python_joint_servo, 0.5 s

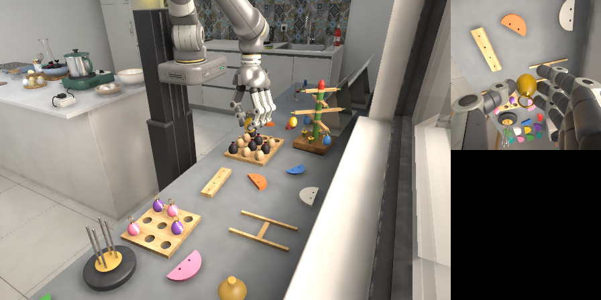R joints 68 30 45 118 -55 47 5, 479 -275 1094, 6 -14 -99, 97 -22 9, 33, tips 0 -28 175, 30 25 177, 0 28 178, -30 25 177. Torso joints 922. Base. Camera 840 -1044 1451, -45 76 -48, 87 49 -3
arm.servo_j([1.185, 0.531, 0.777, 2.053, -0.959, 0.826, 0.089])
arm.gripper.move(0.033)
arm.move_thumb(0.000, -0.028, 0.175)
arm.move_index(0.030, 0.025, 0.177)
arm.move_middle(0.000, 0.028, 0.178)
arm.move_ring(-0.030, 0.025, 0.177)
torso.move(0.922)
base.move(0.000, 0.000, 0.000)

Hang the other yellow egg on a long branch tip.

arm.servo_j([1.006, 0.441, 0.837, 2.078, -0.917, 0.901, 0.382])
arm.gripper.move(0.018)
arm.move_thumb(0.000, -0.027, 0.175)
arm.move_index(0.030, 0.026, 0.178)
arm.move_middle(0.000, 0.025, 0.177)
arm.move_ring(-0.030, 0.026, 0.178)
